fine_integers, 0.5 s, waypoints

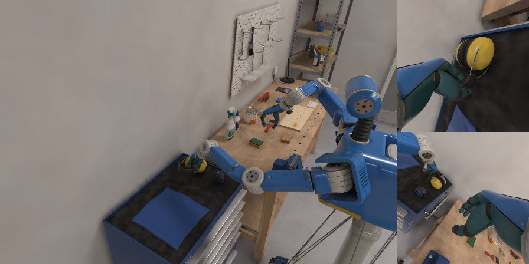R 474 -125 1296, 0 0 -100, 100 0 0, 37, tips 15 21 124, 21 72 126, 4 73 126. L 780 166 1039, 4 32 -95, -90 42 10, 5, tips 16 -35 124, 22 -55 125, 4 -55 125. Base. Camera 140 1193 2059, 43 -73 -53, -85 -52 2
47362,-12513,129616,-22211,-22203,35,3652,1468,2105,12429,2108,7248,12554,417,7266,12562,78036,16582,103861,-15412,24674,3753,485,1586,-3514,12401,2228,-5457,12538,369,-5539,12533,0,0,0

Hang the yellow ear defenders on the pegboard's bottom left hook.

47337,-12518,129629,-22216,-22211,22,3687,1470,2065,12455,2104,7271,12557,420,7288,12569,79996,14782,112235,-9928,23523,6123,0,1892,-6380,11143,1922,-3507,11594,495,-4389,11949,0,0,-1
